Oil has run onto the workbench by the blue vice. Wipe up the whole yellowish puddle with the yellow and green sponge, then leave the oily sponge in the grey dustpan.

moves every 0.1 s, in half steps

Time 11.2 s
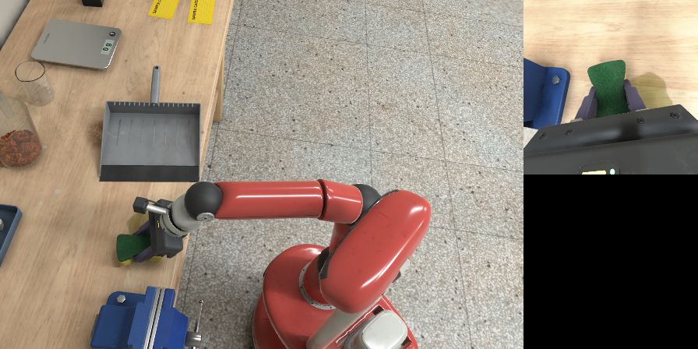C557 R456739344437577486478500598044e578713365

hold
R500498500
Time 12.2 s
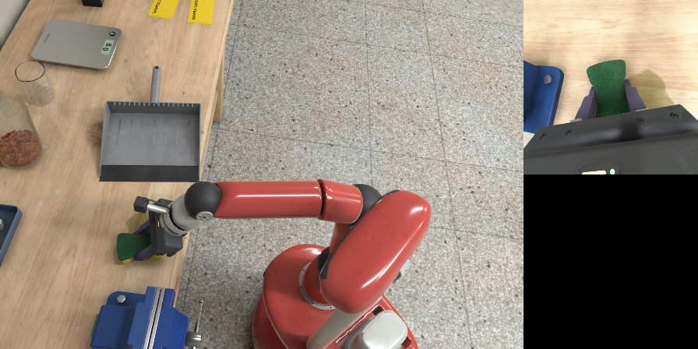C557 R455742346437576485478500597044e578713365

R490504555
R489504557
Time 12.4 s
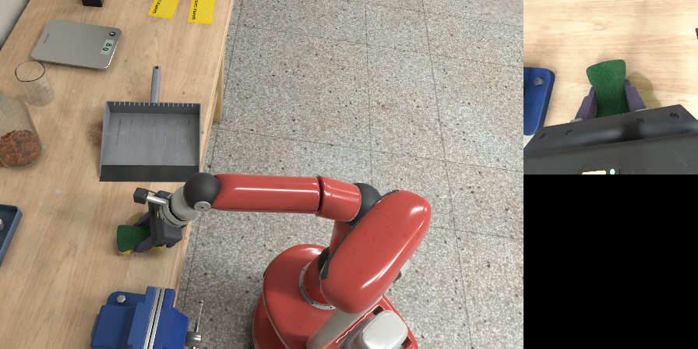C557 R454743352437576485478500597044e577713366

R489502557
R487502556
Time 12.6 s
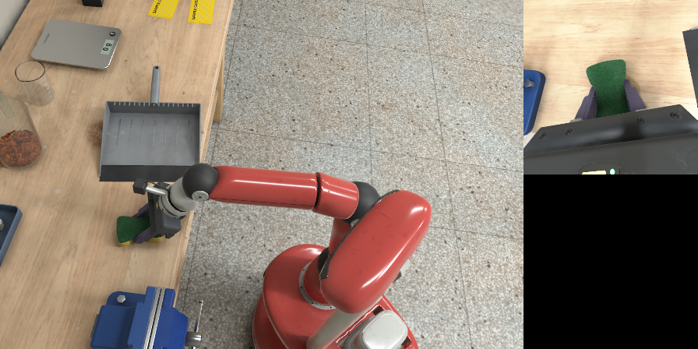C557 R453743357437576485478500597044e576713366

R487502556
R492502556
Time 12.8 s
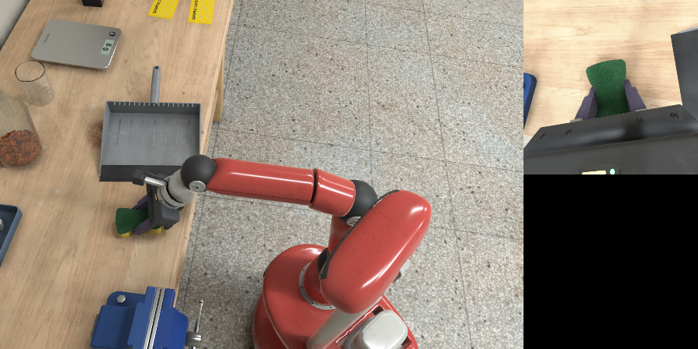C557 R452743362437576485478500597044e575713368

R505502551
R520502542
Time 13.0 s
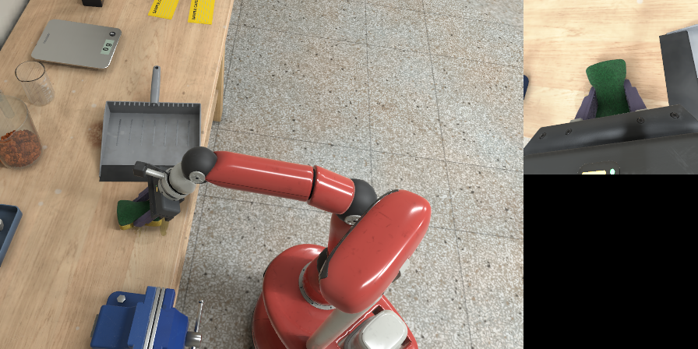C557 R452743367437576485478501597044e575713368

R537502526
R545502508
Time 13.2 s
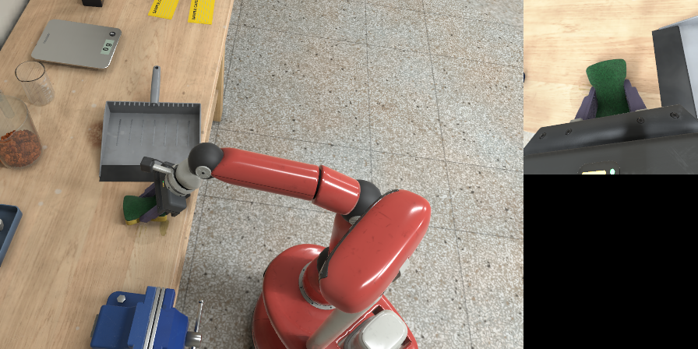C557 R456743369437576485478500597044e578713368

R540502481
R529502461
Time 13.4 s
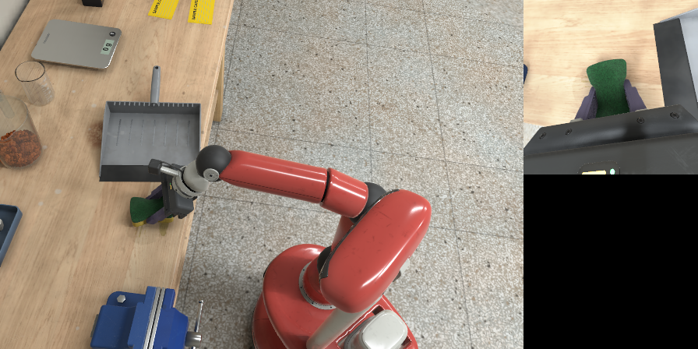C557 R459743367437576486478500598044e582713366

R520502448
R517502444
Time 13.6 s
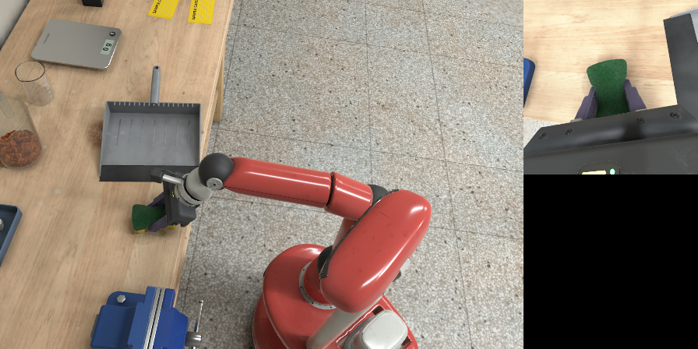C557 R461743362437576486478500598044e584712365

R515502443
R515500443
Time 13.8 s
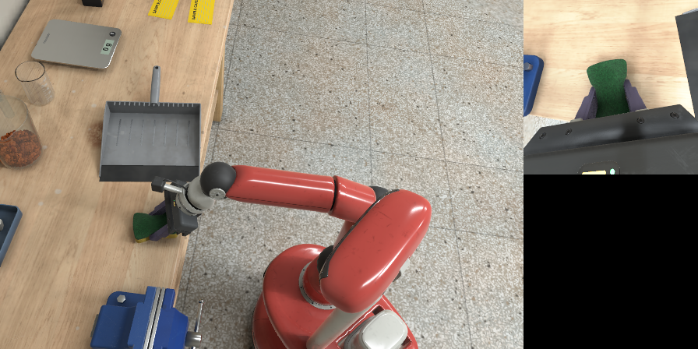C557 R462743357437576486478500598044e585712364

R514492447
R513482449
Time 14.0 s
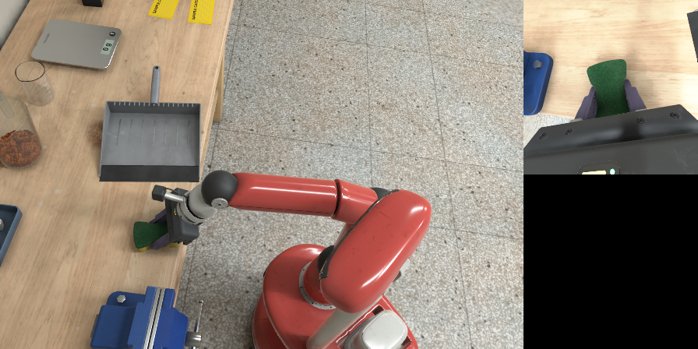C557 R464742351437577486478500598044e586712363

R510470460
R508464473
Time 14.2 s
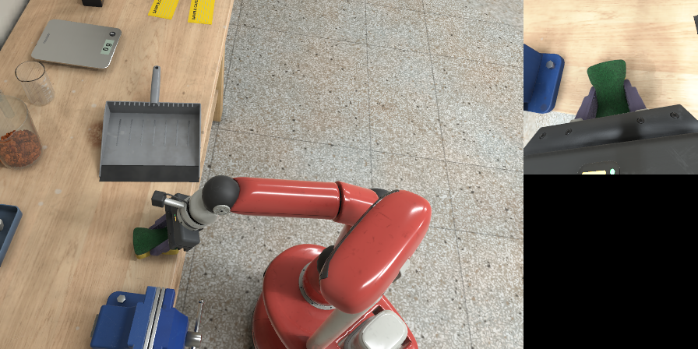C557 R464739347437577486478500598044e586712363

R506474487
hold
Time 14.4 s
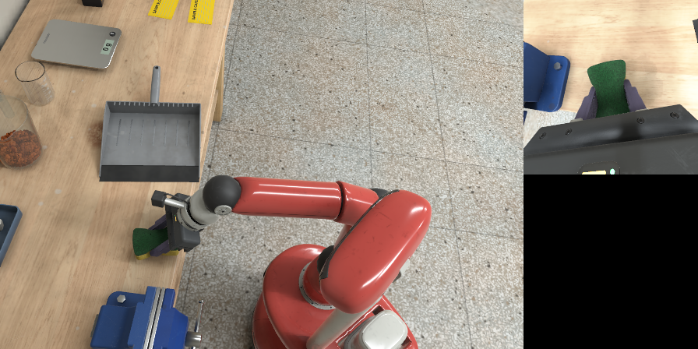C557 R465737346437577486478500598044e586712363

hold
hold
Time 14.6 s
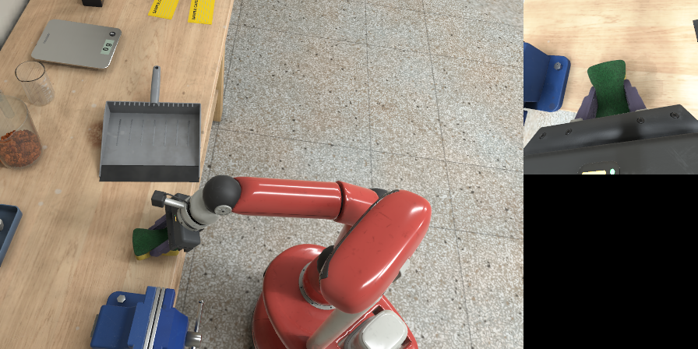C557 R465737346437577486478500597044e586712363

hold
R499498517500502500500
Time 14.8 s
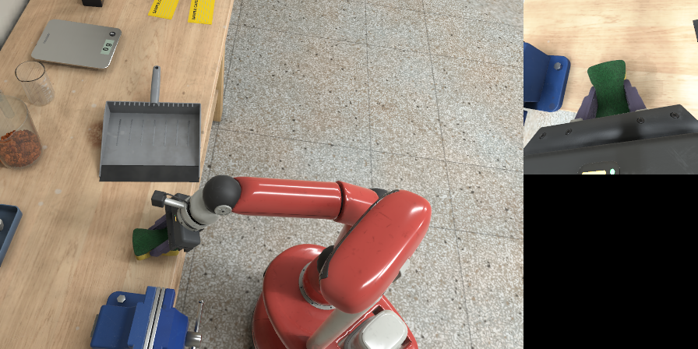C557 R465737346437577486478500598044e586712363

R494498537500506500500
R488496567500512500500
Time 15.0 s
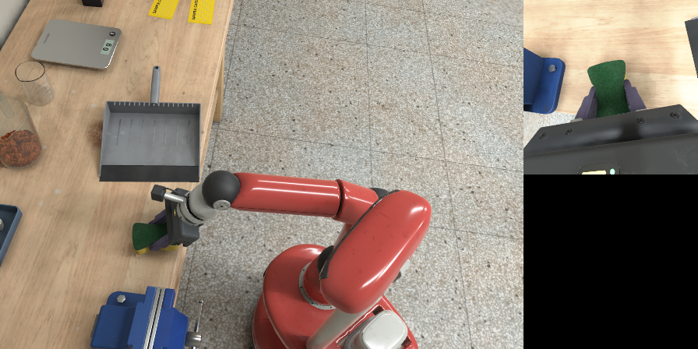C557 R464737351437577487480500598044e586712363

R485496590500516500500
R482494606500518500500
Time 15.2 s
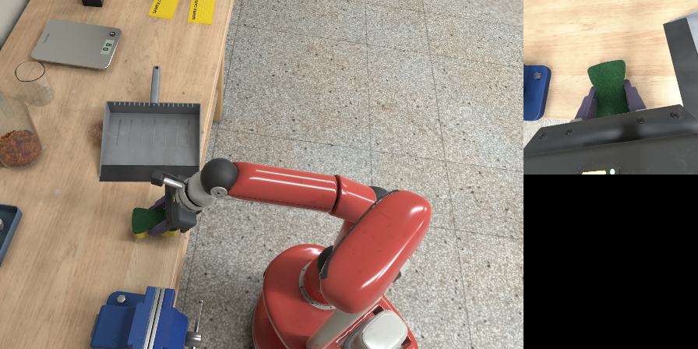C557 R462736361437577491486500599044e584712364

R482494611500518500500
R483494613500520500500
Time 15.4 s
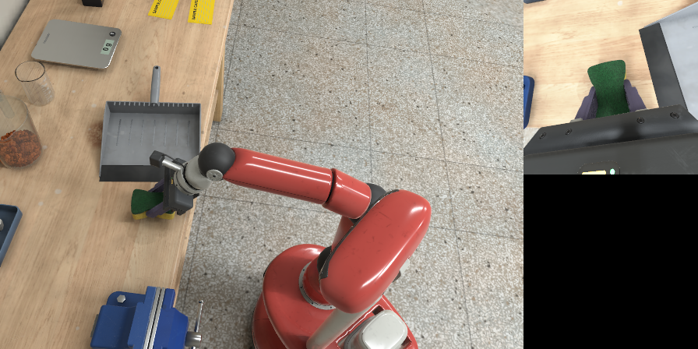C557 R460736372436577495493500600044e582712365

R482494615501520503500
R480492614501520503500
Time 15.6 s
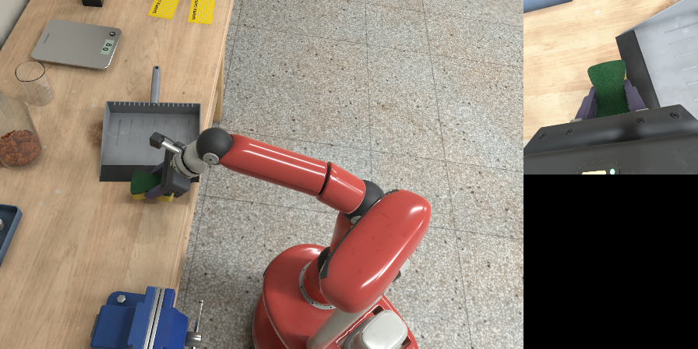C557 R458735384435576500500500600044e579713367

R481492612500520500500
R482494611500520500500
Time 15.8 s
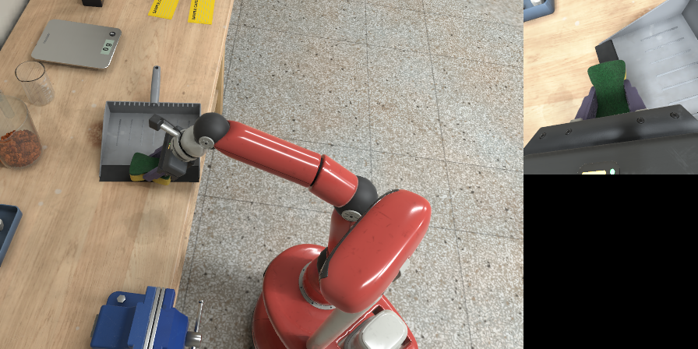C557 R455735396436577504507501600044e575713370

R482498609502518501500
R486508602502518501500
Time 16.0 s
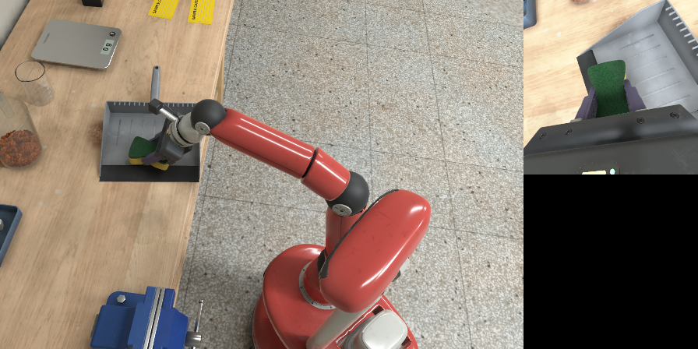C557 R453735407436577508513500599044e571714373

R487520584500516500500
R492530560499512502500
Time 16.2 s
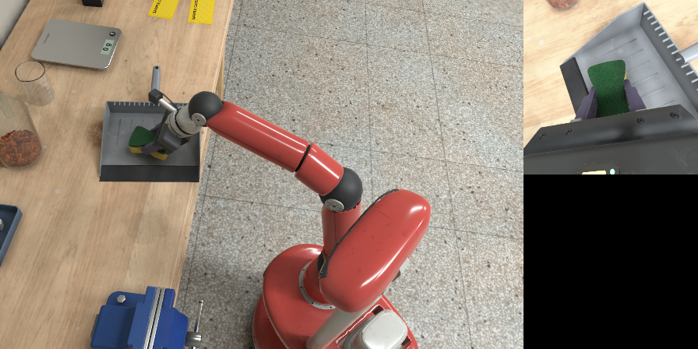C557 R452737415437577512518500598044e568715376

R494530537502508501500
R499518517502504501500
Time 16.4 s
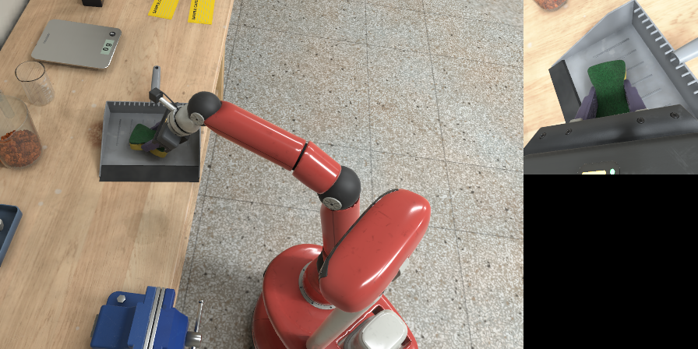C557 R451741418437577514521500598044e567715377

hold
hold
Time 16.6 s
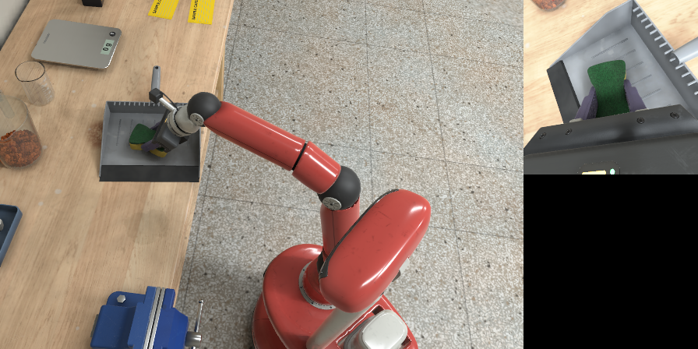C557 R451741418437576514521500598044e567715377

hold
hold
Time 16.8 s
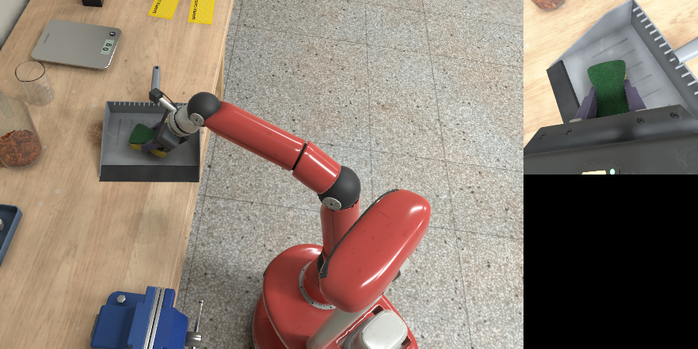C557 R451741418437576514521500598044e567715377

hold
R503500499
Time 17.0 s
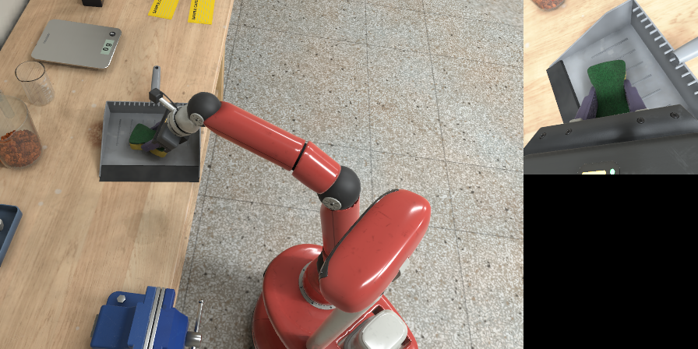C557 R451741418437576514521500598044e567715377

hold
hold
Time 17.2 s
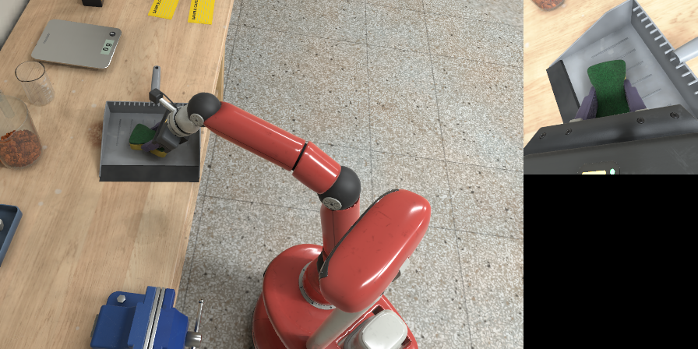C557 R451741418437576514521500598044e567715377

hold
R503498499500500500539
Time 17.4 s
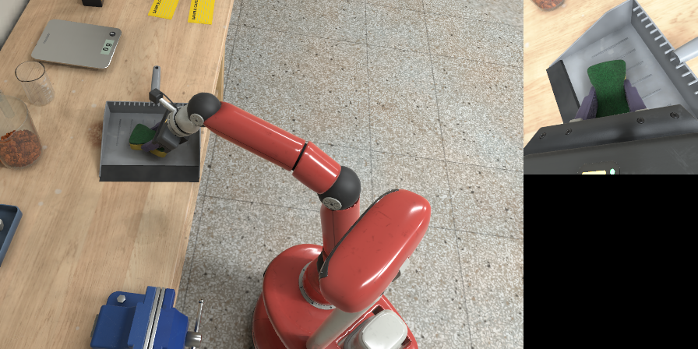C557 R451741418437576514521500598046e567715377

hold
hold
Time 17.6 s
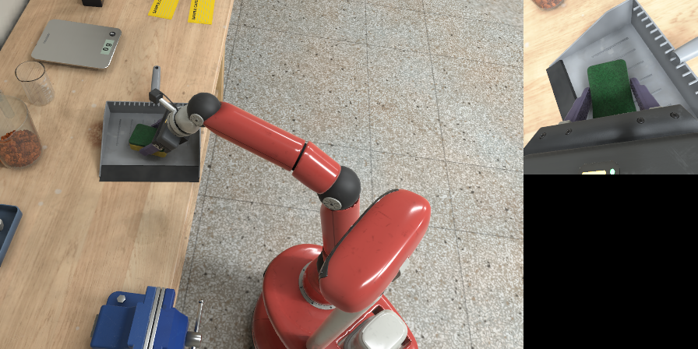C557 R451741418437577514521500598075e567715377

hold
hold
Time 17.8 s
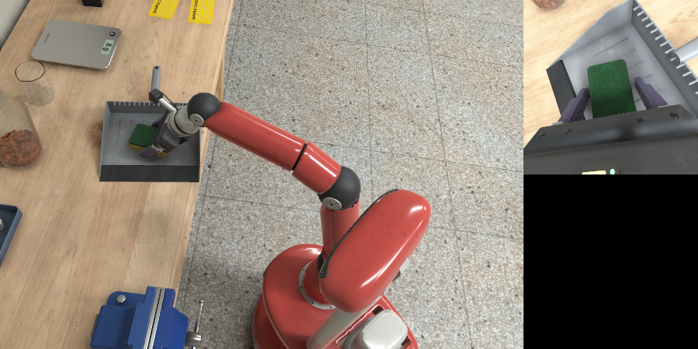C557 R451741418437577514521500598083e567715377

hold
R506488501
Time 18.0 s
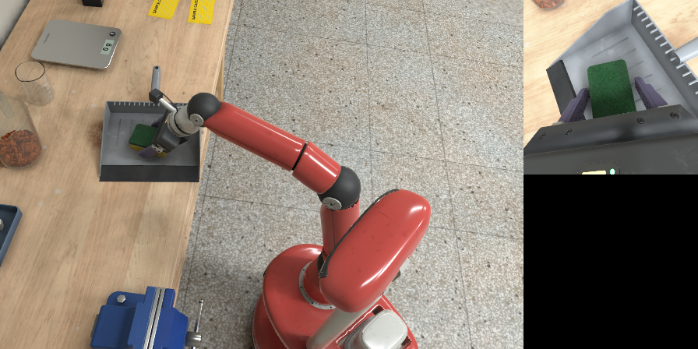C557 R451741418437577514521500598083e567715377

R512472499
R521448497500500500504
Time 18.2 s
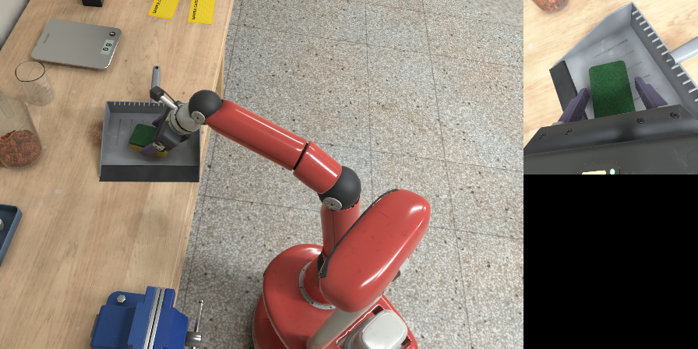C557 R452738418437577514521500598083e567715377

R530424492
R546412486500500500516
